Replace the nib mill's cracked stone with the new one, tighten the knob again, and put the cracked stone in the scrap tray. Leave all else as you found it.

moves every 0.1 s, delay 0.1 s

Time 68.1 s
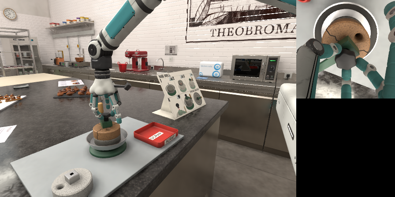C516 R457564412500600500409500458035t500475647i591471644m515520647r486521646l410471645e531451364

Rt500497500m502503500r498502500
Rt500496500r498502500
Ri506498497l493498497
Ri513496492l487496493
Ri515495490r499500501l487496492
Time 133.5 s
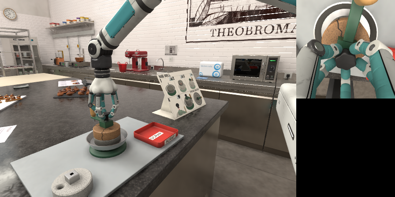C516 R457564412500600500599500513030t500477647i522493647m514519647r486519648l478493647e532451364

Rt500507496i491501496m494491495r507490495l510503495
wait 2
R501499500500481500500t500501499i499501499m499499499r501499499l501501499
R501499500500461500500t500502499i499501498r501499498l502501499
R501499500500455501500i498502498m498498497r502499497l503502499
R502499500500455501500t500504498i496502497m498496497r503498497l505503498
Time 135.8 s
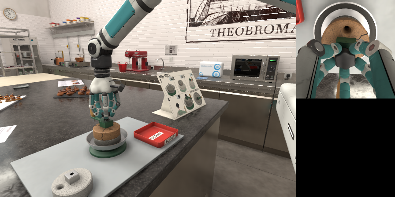C516 R456563412500600500401500484030t500476648i522492647m513519648r485518648l477491647e532450364

R502500500500455500500
R502499500500455500500t500502498i498501498m500499498r501500498l502502499
R501499500500454500500t500503497m500500498l503502499
R501499500500454500500t500503496i496501497r501499497l504502499
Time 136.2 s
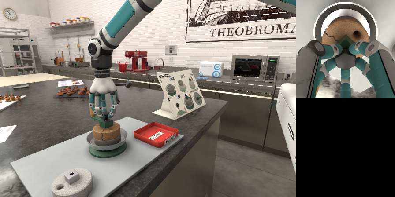C516 R457563412500600500435500424032t500477647i523493647m514520647r486520647l477493647e532451364

R502499500500455501500t500504497i495502497m498497497r502497497l505502499
R502499500500455501500t500505498i493502497m496495497r503494497l506501499
R501498500500455500500t500505499i492501498m495493497r504492498l507501498
R501498500500455500500
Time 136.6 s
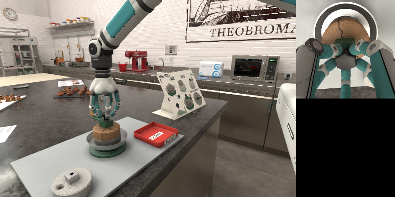C516 R457564412500600500499500400032t500477646i522493646m514520646r486520646l478493648e532450364

R502499500500455500500
R502499500500458500500t500501501i499500500m499498501r502498500l502500498
R502499500500474500500t500502501i498501499m498497501r503498500
R502499500500491500500t500503500i497501499m497495500r504497499l501501497
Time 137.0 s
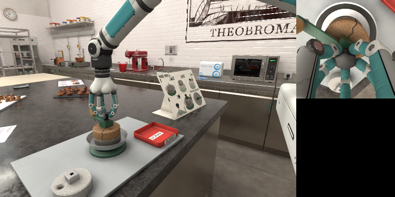C516 R457563412500600500558500419032t500476647i523492647m514520648r486519647l477492648e532450364

Rt500505499i495502498m496494498r505496498l503502497
Rt500505497i494502497m495493496r505495496l505502497
Rt500506496i492503496m496495496r505494496l506502498
R501499500
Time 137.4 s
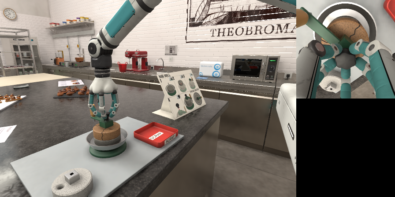C516 R457563412500600500561500421031t500477648i522493647m514519648r486519647l477493646e532450364

R501498500
Rt500501500i498501500m498498498r501498499l502500501
R502497500t500502500i498501499r501497499
Ri497501499m497496497r502496498l504501501
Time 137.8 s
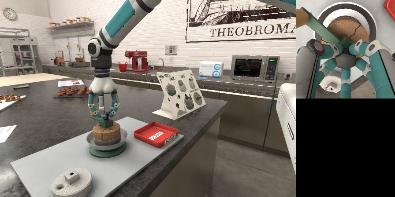C516 R457563412500600500561500421032t500476647i523493647m514519647r486519647l477493647e532450364

Rt500505498i495501498m496495496r503495497l506501500
R502498501t500506497i494501498m496494496r505494496l507502498
R502497501t500507496i494502497m496493497r506494496l508503496
hold
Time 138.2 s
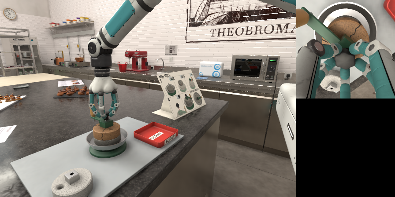C516 R456563412500600500561500421031t500476647i522492647m513519646r486518647l478492649e532450364

hold
R501498500t500501500i499501499m499499500r501499500l501500498
Rt500502500i498501499m498499500r501498500
Ri496502499m497498500r501497500l501500498
